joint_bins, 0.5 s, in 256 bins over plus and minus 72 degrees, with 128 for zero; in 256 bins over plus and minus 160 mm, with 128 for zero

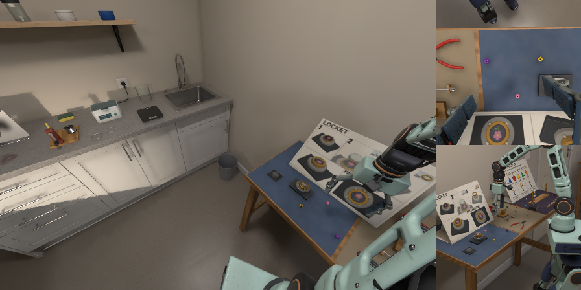R joints 16 13 -11 116 3 51 -9, 398 -178 168, 0 0 -100, 34 94 0, 114. Torso joints 405. Base. Camera -2 165 666, 69 27 -67, 36 -93 0

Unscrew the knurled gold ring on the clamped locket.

108 135 117 121 133 129 228 107 128 128 128 128
